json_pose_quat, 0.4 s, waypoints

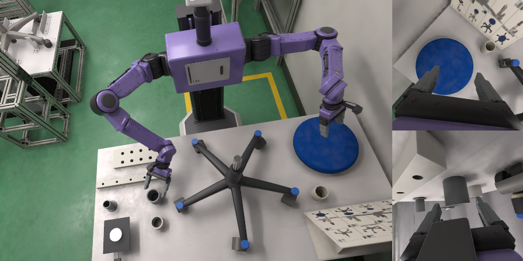R 560 -334 73, 70 -43 -57, 52 85 0, 84. L 459 471 251, 36 21 -91, 50 -86 0, 84. Base. Camera 862 -68 1211, -45 -3 -89, 13 99 -9
{"right": {"position": [0.560, -0.334, 0.073], "rotation": [0.447, 0.239, 0.853, -0.124], "gripper": 0.084}, "left": {"position": [0.459, 0.471, 0.251], "rotation": [0.056, -0.943, -0.255, -0.206], "gripper": 0.084}, "base": [0.000, 0.000, 0.000]}

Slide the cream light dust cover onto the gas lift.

{"right": {"position": [0.581, -0.348, 0.052], "rotation": [0.447, 0.239, 0.853, -0.123]}, "left": {"position": [0.458, 0.472, 0.251]}}
